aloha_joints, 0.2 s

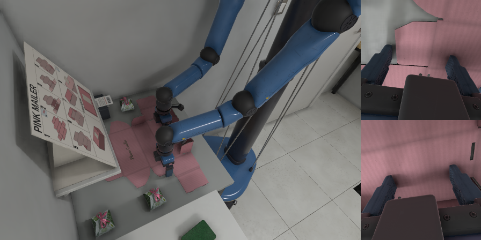R joints -21 11 73 0 -84 20, 473 -69 15, 2 0 -100, 1 -100 0, 94. L joints -9 24 54 2 -80 5, 551 130 14, -3 -3 -100, -7 -100 3, 94. Torso joints 789. Base. Camera 773 572 875, -35 -56 -75, -89 45 8
[-0.163, 0.426, 0.936, 0.035, -1.389, 0.083, 1.00, -0.359, 0.195, 1.280, -0.004, -1.464, 0.351, 1.00, 0.789, 0.000, 0.000, 0.000]

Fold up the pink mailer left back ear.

[-0.173, 0.441, 0.903, 0.053, -1.374, 0.083, 1.00, -0.358, 0.195, 1.236, 0.000, -1.432, 0.349, 1.00, 0.787, 0.000, 0.000, -0.001]
